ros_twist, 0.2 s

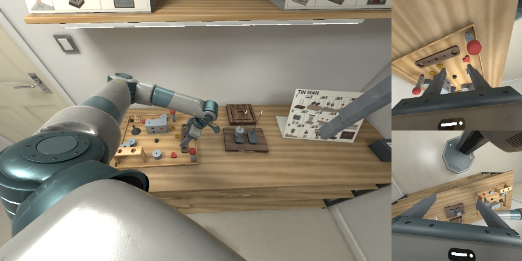R 410 -107 1360, -4 19 -98, -26 95 20, 128. L 468 381 915, -19 42 -89, -91 -41 0, 68. Base. Head 36 51. Camera 118 46 1584, 51 37 -78, 59 -81 0

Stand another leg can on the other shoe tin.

right_twist: {linear: {x: -0.001, y: 0.002, z: 0.000}, angular: {x: 0.00, y: 0.00, z: 0.00}}
right_gripper: {position: 0.128}
left_twist: {linear: {x: -0.203, y: 0.138, z: -0.047}, angular: {x: -0.01, y: -0.04, z: 0.97}}
left_gripper: {position: 0.068}
cmd_vel: {linear: {x: 0.000, y: 0.000}, angular: {z: 0.00}}
head: {pan: 0.00, tilt: 0.00}
